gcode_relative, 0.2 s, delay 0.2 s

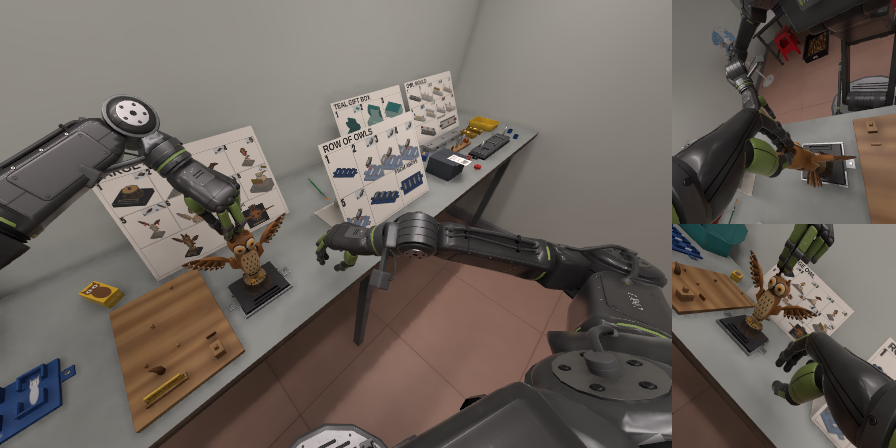R 431 -153 103, 24 21 -95, 73 61 32, 20, tips 15 29 125, 24 65 125, 6 65 125, -10 40 66, -22 39 59. L 496 43 217, 3 -5 -100, 65 76 -2, 4, tips 14 -37 124, 24 -54 125, 6 -57 125, -10 -43 56, -22 -41 51. Base. Camera 100 -32 551, 68 -27 -68, -37 -93 0

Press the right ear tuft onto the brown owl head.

T1 G91 G1 X0.0 Y0.0 Z0.0 A0.0 B0.0 C0.0 S20.4
T2 G91 G1 X0.1 Y-0.5 Z0.1 A0.0 B0.0 C0.0 S0.0
